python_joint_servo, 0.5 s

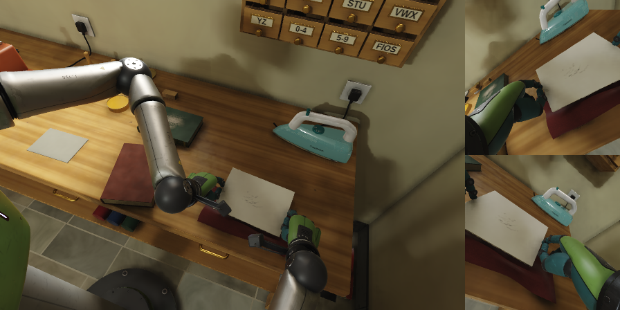R joints 63 28 -70 72 78 -44 -12, 665 -54 44, 3 16 -99, 67 73 14, 0, tips 33 78 94, 28 109 122, 5 40 64, -10 38 59, -22 38 55. L joints 77 26 -99 110 46 -105 138, 492 99 51, 6 -5 -100, -62 -78 0, 0, tips 33 -78 94, 28 -111 121, 6 -40 64, -10 -38 58, -22 -38 54. Camera 416 -225 696, 23 57 -79, 95 -31 6
right.servo_j([1.091, 0.480, -1.221, 1.249, 1.363, -0.776, -0.205])
right.gripper.move(0.000)
right.move_thumb(0.033, 0.078, 0.094)
right.move_index(0.028, 0.109, 0.122)
right.move_middle(0.005, 0.040, 0.064)
right.move_ring(-0.010, 0.038, 0.059)
right.move_little(-0.022, 0.038, 0.055)
left.servo_j([1.345, 0.449, -1.730, 1.921, 0.803, -1.841, 2.410])
left.gripper.move(0.000)
left.move_thumb(0.033, -0.078, 0.094)
left.move_index(0.028, -0.111, 0.121)
left.move_middle(0.006, -0.040, 0.064)
left.move_ring(-0.010, -0.038, 0.058)
left.move_little(-0.022, -0.038, 0.054)

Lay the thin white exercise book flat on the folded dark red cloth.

right.servo_j([1.010, 0.564, -1.194, 1.266, 1.432, -0.744, -0.337])
right.move_index(0.039, 0.111, 0.120)
right.move_middle(0.005, 0.039, 0.065)
left.servo_j([1.284, 0.309, -1.761, 1.822, 0.754, -1.822, 2.441])
left.move_thumb(0.033, -0.078, 0.095)
left.move_index(0.038, -0.107, 0.121)
left.move_little(-0.021, -0.038, 0.055)
